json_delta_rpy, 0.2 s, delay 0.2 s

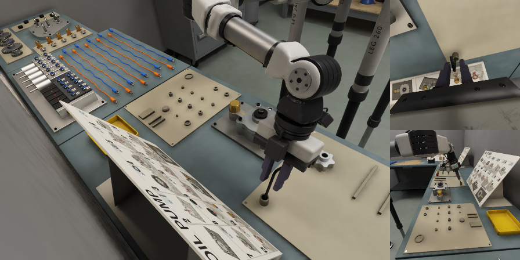R 686 322 67, 32 6 -95, -18 98 0, 22. Base. Camera 923 521 527, -28 -65 -71, -85 51 -13

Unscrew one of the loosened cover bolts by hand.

{"arm": {"position": {"x": -6.9, "y": -2.0, "z": 20.2}, "rotation": {"roll": 0.0, "pitch": -0.1, "yaw": -0.5}}}
